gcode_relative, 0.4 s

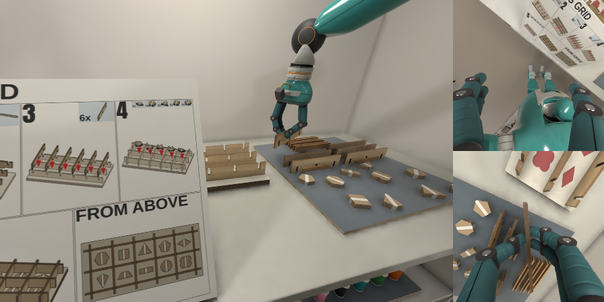R 366 -518 115, 8 -1 -100, 100 -4 8, 0, tips 0 -10 145, 12 7 146, -12 7 146. L 338 154 454, 0 0 -100, 0 -100 0, 126, tips 0 75 145, 12 -74 147, -12 -74 147. Base. Head -46 25. Camera 172 -66 268, 63 -65 -42, -72 -70 0

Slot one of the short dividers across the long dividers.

T1 G91 G1 X9.6 Y28.0 Z1.5 A0.2 B-0.4 C15.7 S0.0
